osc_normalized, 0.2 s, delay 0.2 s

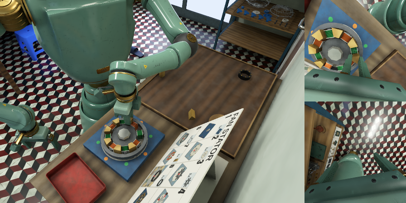R 250 -350 686, 0 0 -100, -49 -87 0, 108. L 441 -9 893, 0 1 -100, -74 67 0, 20. Base. Camera 863 -155 1491, -57 33 -75, 48 88 1

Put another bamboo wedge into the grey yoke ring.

[0.000, 0.000, 0.000, 0.000, 0.000, 0.000, -0.96, 0.002, -0.001, 0.015, 0.000, 0.000, 0.000, 0.40, 0.000, 0.000, 0.000]
